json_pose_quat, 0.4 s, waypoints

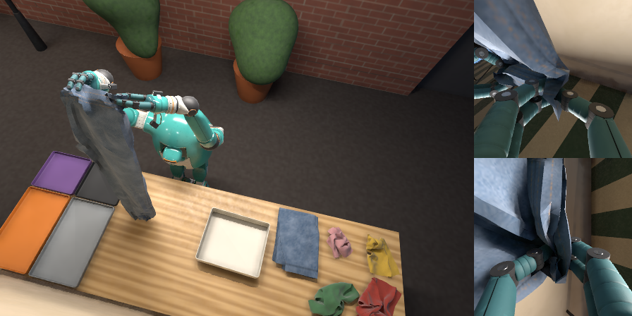R 394 -86 1866, 77 26 59, -61 0 79, 1, tips 0 -9 143, 12 10 148, -12 10 149. L 398 54 1865, 52 -71 47, 53 70 47, 0, tips 0 7 144, 12 -8 146, -12 -4 146. Base. Camera 836 486 2483, -48 -6 -87, -23 97 5
{"right": {"position": [0.394, -0.086, 1.866], "rotation": [0.588, 0.228, 0.393, 0.669], "gripper": 0.001, "thumb": [0.000, -0.009, 0.143], "index": [0.012, 0.010, 0.148], "middle": [-0.012, 0.010, 0.149]}, "left": {"position": [0.398, 0.054, 1.865], "rotation": [0.842, 0.352, 0.377, -0.158], "gripper": 0.000, "thumb": [0.000, 0.007, 0.144], "index": [0.012, -0.008, 0.146], "middle": [-0.012, -0.004, 0.146]}, "base": [0.000, 0.000, 0.000]}

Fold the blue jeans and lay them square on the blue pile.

{"right": {"position": [0.393, -0.086, 1.867], "rotation": [0.589, 0.226, 0.392, 0.670], "gripper": 0.000, "thumb": [0.000, 0.014, 0.132], "index": [0.012, -0.015, 0.135], "middle": [-0.012, -0.015, 0.136]}, "left": {"position": [0.397, 0.054, 1.866], "rotation": [0.843, 0.351, 0.376, -0.158], "thumb": [0.000, -0.015, 0.131], "index": [0.012, 0.010, 0.137], "middle": [-0.012, 0.014, 0.136]}, "base": [-0.041, 0.006, 0.000]}
